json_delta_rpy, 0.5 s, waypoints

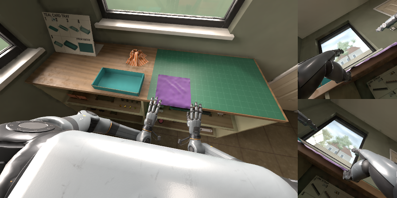R 412 -210 787, 93 16 -34, 34 1 94, 83, tips 19 44 120, 33 141 100, 6 146 108, -21 139 103. L 411 4 785, 92 -19 -34, -34 0 -94, 81, tips 19 -44 120, 33 -138 102, 6 -147 107, -21 -139 102. Base. Head 10 60. Camera 116 11 1418, 49 9 -87, 17 -98 0

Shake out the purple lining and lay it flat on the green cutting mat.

{"right": {"position": {"x": 13.6, "y": 0.6, "z": -1.4}, "rotation": {"roll": 0.0, "pitch": 0.1, "yaw": 0.0}, "thumb": {"thumb_x": 0.0, "thumb_y": -0.3, "thumb_z": 0.1}, "index": {"index_x": -0.2, "index_y": 0.1, "index_z": 0.1}, "middle": {"middle_x": 0.0, "middle_y": -0.5, "middle_z": -0.7}, "ring": {"ring_x": 0.3, "ring_y": 0.5, "ring_z": -0.4}}, "left": {"position": {"x": 13.9, "y": 3.4, "z": 0.9}, "rotation": {"roll": 0.1, "pitch": 0.2, "yaw": 0.0}, "thumb": {"thumb_x": -0.1, "thumb_y": 0.4, "thumb_z": 0.3}, "index": {"index_x": -0.4, "index_y": 0.0, "index_z": 0.0}, "middle": {"middle_x": 0.0, "middle_y": -0.1, "middle_z": -0.3}, "ring": {"ring_x": 0.3, "ring_y": 0.6, "ring_z": 0.6}}, "base": {"forward": -0.3, "left": 0.0, "turn_left": -0.1}, "head": {"pan": -0.1, "tilt": -0.1}}
